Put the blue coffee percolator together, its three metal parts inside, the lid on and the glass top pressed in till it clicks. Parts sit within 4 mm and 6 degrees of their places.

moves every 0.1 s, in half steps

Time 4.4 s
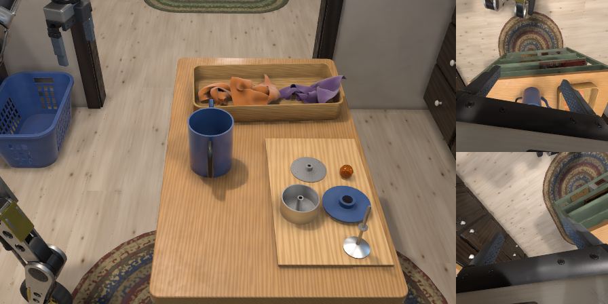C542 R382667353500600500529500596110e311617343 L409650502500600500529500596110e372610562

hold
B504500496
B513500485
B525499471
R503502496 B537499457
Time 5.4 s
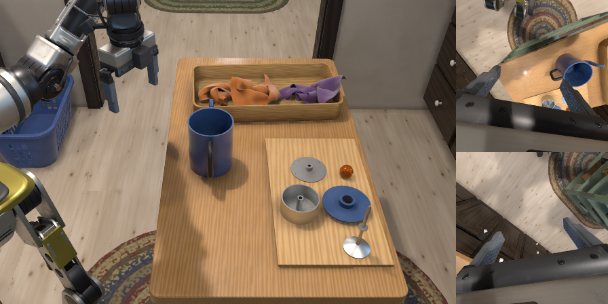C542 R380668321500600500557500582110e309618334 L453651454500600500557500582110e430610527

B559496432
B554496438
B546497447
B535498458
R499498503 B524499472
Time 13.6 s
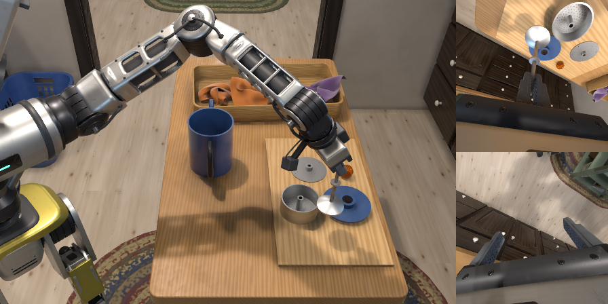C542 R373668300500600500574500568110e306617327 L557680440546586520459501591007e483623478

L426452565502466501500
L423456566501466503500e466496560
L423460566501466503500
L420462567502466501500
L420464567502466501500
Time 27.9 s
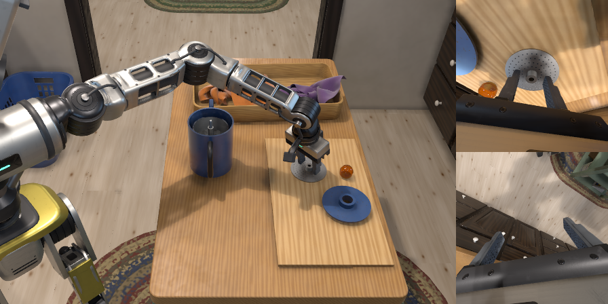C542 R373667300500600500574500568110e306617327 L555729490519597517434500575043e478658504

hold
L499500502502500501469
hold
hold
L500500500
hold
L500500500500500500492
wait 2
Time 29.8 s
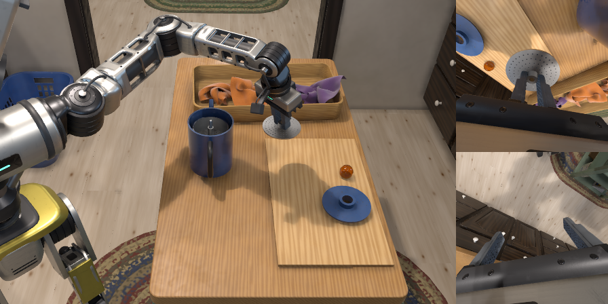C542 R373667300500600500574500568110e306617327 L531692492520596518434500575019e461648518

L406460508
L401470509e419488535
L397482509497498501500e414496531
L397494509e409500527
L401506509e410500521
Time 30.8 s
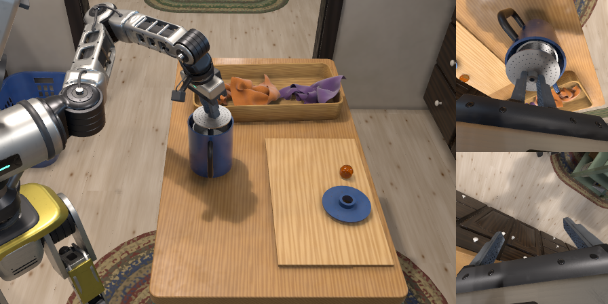C542 R373667300500600500574500568110e306617328 L488690496519597517433500574019e421646529

L494502500
hold
hold
L499508502
L498516506
L499520504
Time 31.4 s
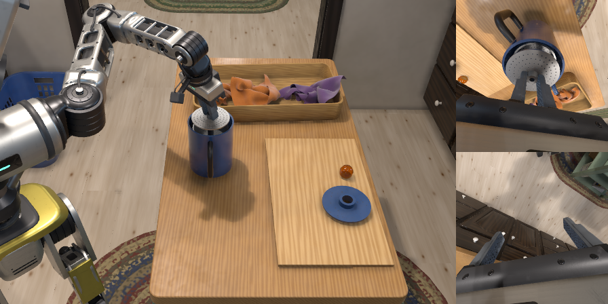C542 R373667300500600500574500568110e306617328 L488692497519597517433500574019e419647529

L499520502
L500524500
L500526500
L500522500
L500518500
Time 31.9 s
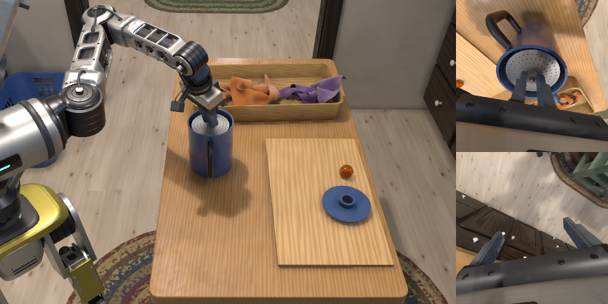C542 R373667300500600500574500568110e306617328 L488698497519597517433500574019e419647530

L500510500
hold
hold
L500500500500500500515
L500496500500500500513
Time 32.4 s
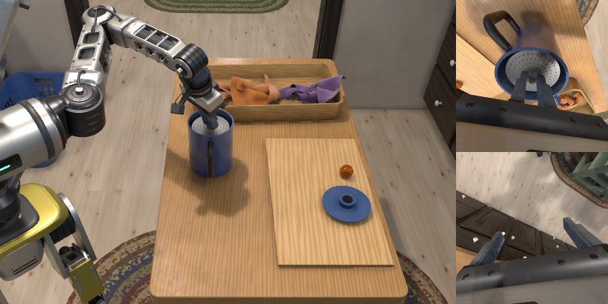C542 R373667300500600500574500568110e306617328 L488699497519597517433500574032e419648530

L500480500
L503462499
L520462490500504500500e528494499
L541470481501506498508e551498499
L566478471501510496500e579496493
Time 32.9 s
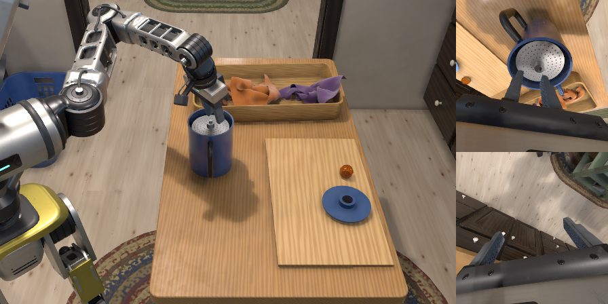C542 R373668300500600500574500568110e306617328 L492691495520596517435501576033e424646529

L586482461503514497514e595496490
L597490456504516495500
L599498455502516494508
L601504456502516494500
L601508456503518492507
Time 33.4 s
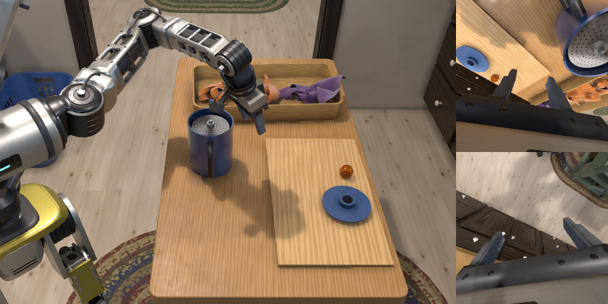C542 R373667300500600500574500568110e306617328 L518689483526595516446501584055e451646523

L599514455503518492500
L599520457503518492500
L599526457503518492500
L596532458502516494500
L594540457503516492500
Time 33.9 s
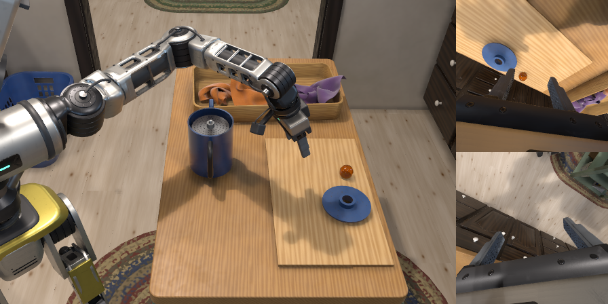C542 R373667300500600500574500568110e306617328 L544695471533594513461501592062e472652510

L592546459505518493505
L588552462505518493500
L585558465503516492500
L575560468503516492500
L565560473502514494505e532524446
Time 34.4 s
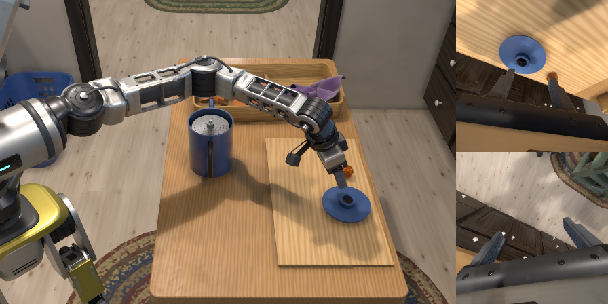C542 R373667300500600500574500568110e306617328 L567710460539592510475500597067e485663494

L550548480502510494497
L534532487
L517518495
hold
hold
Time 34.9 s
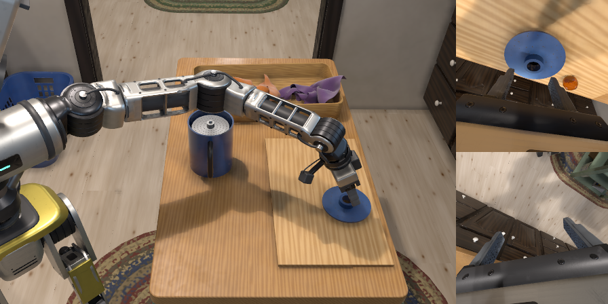C542 R373667300500600500574500568110e306617328 L575718457541591509480500598064e489666486

hold
hold
hold
L500520500
L500538500
L500540500
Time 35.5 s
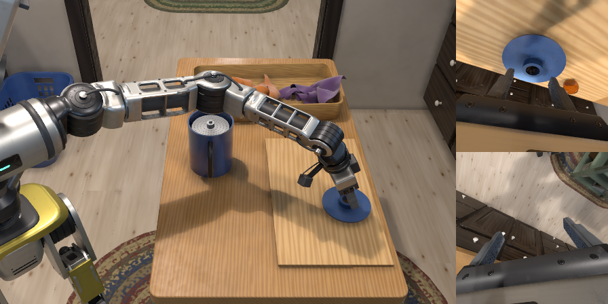C542 R373667300500600500574500568110e306617328 L575722457542591509480500598064e489667486

L500530500
L498514499
L498504499
hold
L500500500500502500467
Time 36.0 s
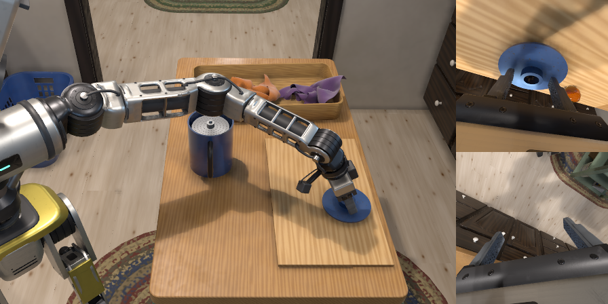C542 R373667300500600500574500568110e306617328 L575726457542591509479500598064e489668486

hold
hold
hold
hold
hold
L500478500500500500490
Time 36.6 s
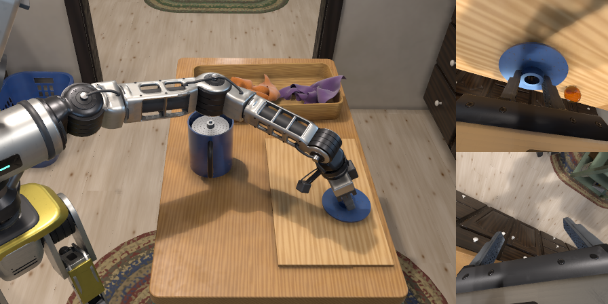C542 R373667300500600500574500568110e306617328 L575726457541591509480500598039e489668486

L495454502500498500500
L484432509500494500500
L471420515500486500500
L453416523500476500500
L439422529499470502500
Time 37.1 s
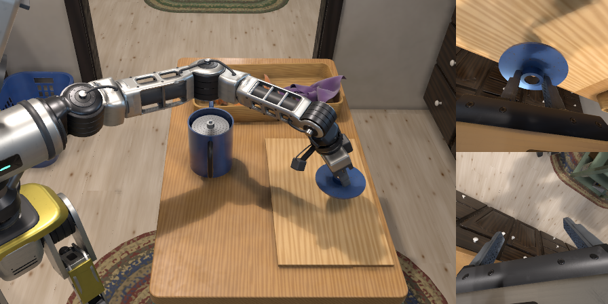C542 R373667300500600500574500568110e306617328 L567706461540590514467500595039e486662493

L426432535499466502500
L420440539500464500500
L415448542500464500500
L410456542499464502500
L407462541499464502500
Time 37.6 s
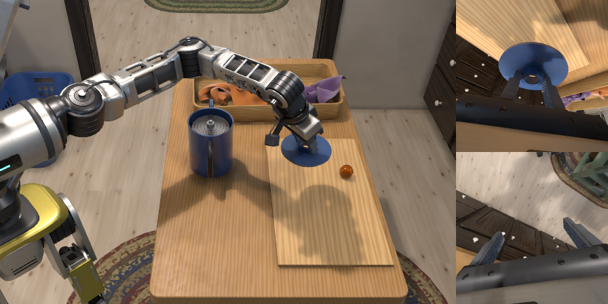C542 R373667300500600500574500568110e306617328 L544692472534591526439501579039e476655506

L404466542499464502500
L403472544499464502500
L401476543499464502500
L401480545499464502500
L401484545499464502500e429456536
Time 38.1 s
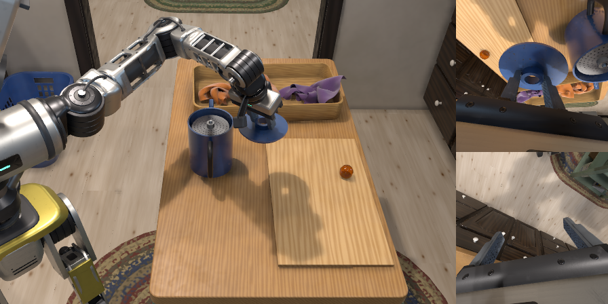C542 R373667300500600500574500568110e306617328 L518685484524591535416501555039e461649518

L399490544499464502500e419436530
L400494542501464503500e411426523
L405498540499470502500e404426512
L412504536499480502500e407450511
L430510528499490502500
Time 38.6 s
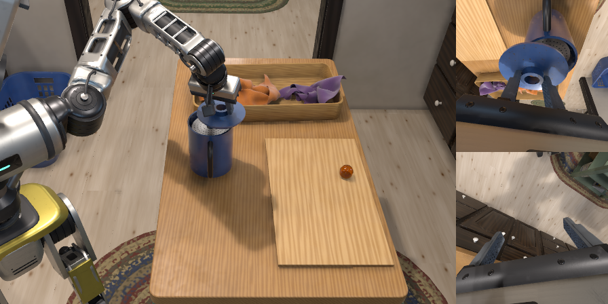C542 R373667300500600500574500568110e306617328 L493684494514591540405500532039e437632524

L453514519
L475516510e472508507
L490512505e492514505
Le499510504
hold
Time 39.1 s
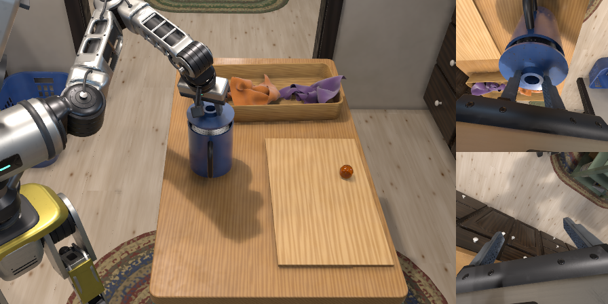C542 R373668300500600500574500568110e306617328 L488687497513591539405500531039e429634526

L500500500
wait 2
L500506500
L500512500
L500514500
L500512500
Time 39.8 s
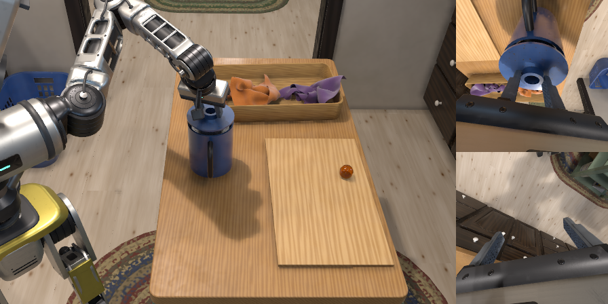C542 R373667300500600500574500568110e306617328 L488690497513591539405500531039e430634526

L500512500
L500514500
L500514500
L500512500
L500508500
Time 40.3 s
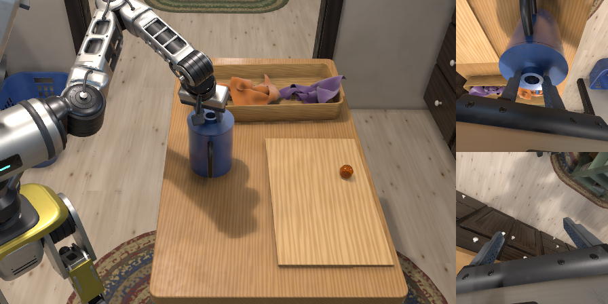C542 R373667300500600500574500568110e306617328 L488693497513591540405500531039e430634526

hold
hold
L500502500500500500515
L500498500501500498513
L500480500
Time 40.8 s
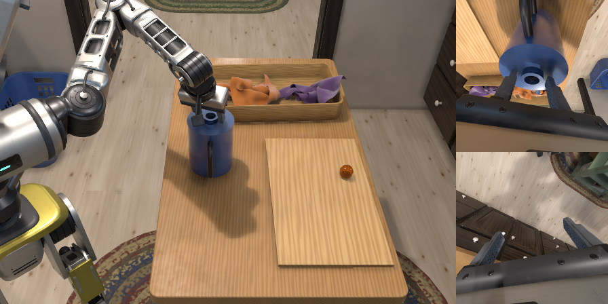C542 R373668300500600500574500568110e306617328 L488693497514591540405500532052e430634526

L504462499500502500500
L522462497500506500500
L546472495500512500500
L573484492503520499500e553510494
L591496490503528499504
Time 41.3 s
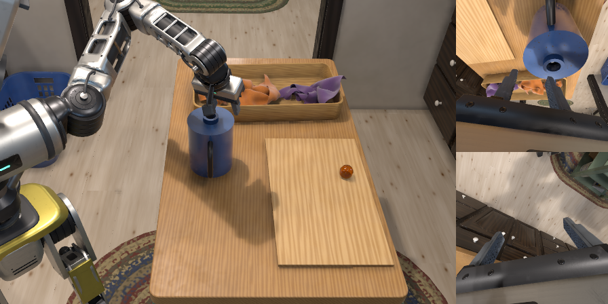C542 R373668300500600500574500568110e306617328 L500685495519590539410500543052e436634525

L602506488503532499500
L605512487503532497505
L605518487501534496500
L603522486501534496500
L602528488502534494500
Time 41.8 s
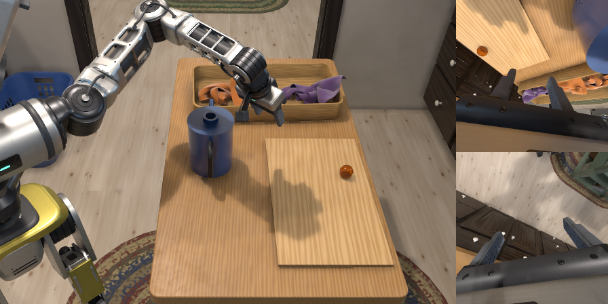C542 R373667300500600500574500568110e306617328 L528690492531589532427501568058e453638520

L600532487502534494500
L598534487503534497500
L598538487503534497505
L598542487501534496500
L594546487501534496500
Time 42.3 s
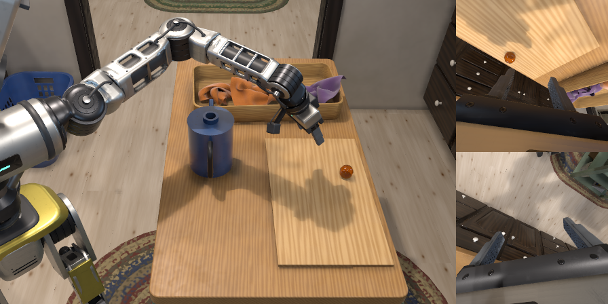C542 R373667300500600500574500568110e306617328 L555700488542588522452501587063e468647513

L592548487502534494497
L588552487504534495500
L581554489503530497500
L572550490501526496500
L554540492501518496500
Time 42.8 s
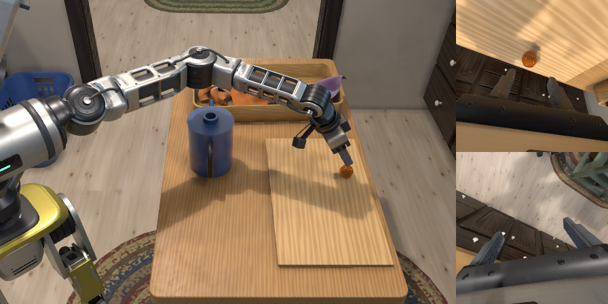C542 R373667300500600500574500568110e306617328 L576714485548587512477500597060e480659502

L536528496501510498500
L518514498
hold
hold
hold
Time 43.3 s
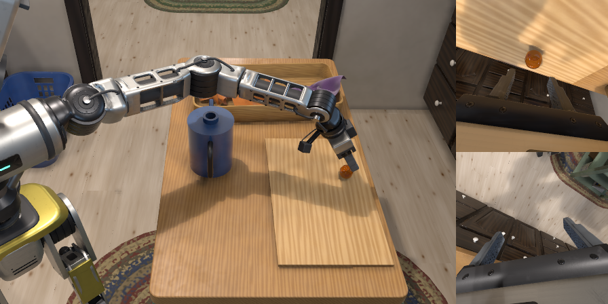C542 R373667300500600500574500568110e306617328 L579717485549587510480500598060e483663497

L500514500
L501530498
L501536498
L501534498
L501530498
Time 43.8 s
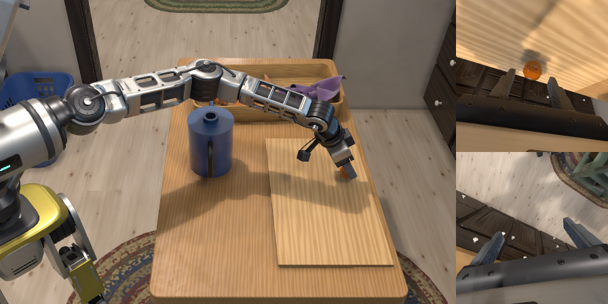C542 R373667300500600500574500568110e306617328 L580725484549587510480500598060e484665496

L500522500
L500510500
L500502500
L500500500
L500500500500500500466
hold
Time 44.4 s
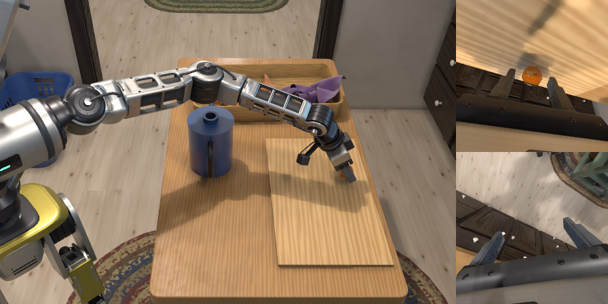C542 R373667300500600500574500568110e306617328 L580727484549586510480500598053e484666496

hold
hold
hold
hold
L493478502
L480456503500498500500
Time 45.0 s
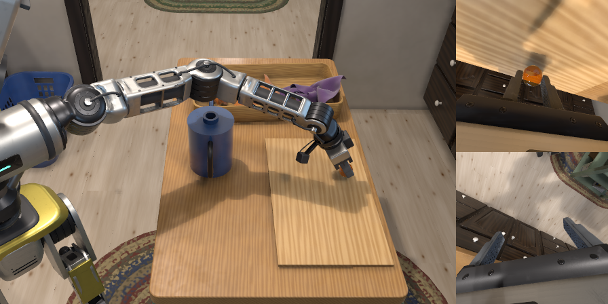C542 R373667300500600500574500568110e306617328 L579724485549586511479500598034e483665497

L459438507500492500500
L437432509500482500500
L424432511500472500500
L417436512499466502500e455452543
L414440514499462502500e452460540
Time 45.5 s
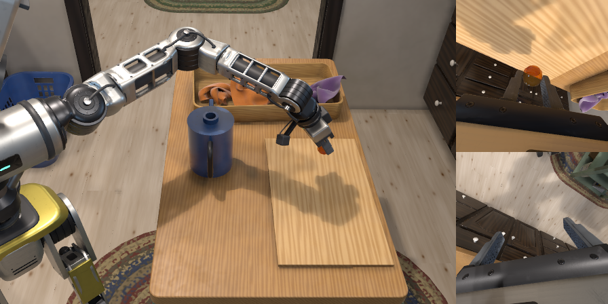C542 R373667300500600500574500568110e306617328 L560706487546586521458500591034e473651509

L410442514497462501500e456464533
L407444515499462502500
L405448515500462500500
L403452514500460500500
L402454513499460502500
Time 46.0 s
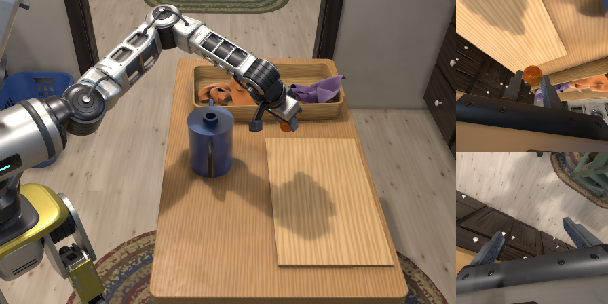C542 R373668300500600500574500568110e306617328 L534691491536586536429501570034e460641517

L400458513499462502500
L399464515499462502500e453480519
L395470515499460502500e451484518
L393476514499462502500e445470512
L395484513499466502500e436458507
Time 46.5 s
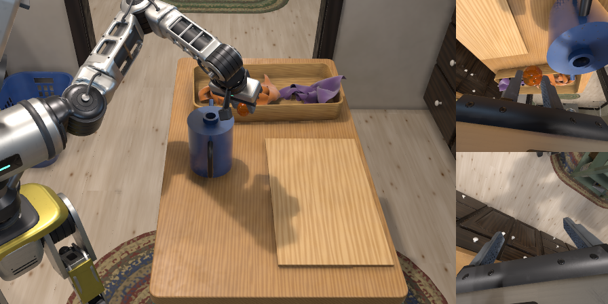C542 R373668300500600500574500568110e306617328 L506683495522586546409501542034e446634522

L398492512499472502500
L416502508499482502500
L438508505
L460508505
L478504503
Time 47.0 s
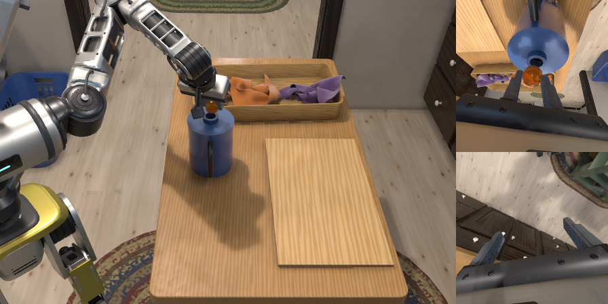C542 R373667300500600500574500568110e306617328 L488684497516587547405500532034e431629524

L491502501
L498502499
hold
L500500500
hold
L500506500
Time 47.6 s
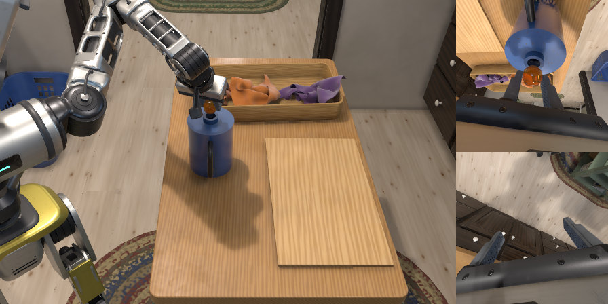C542 R373667300500600500574500568110e306617328 L488684497516587547405500532034e430629524

L502512501
L502514501
L501516498
L499516497
L500516500
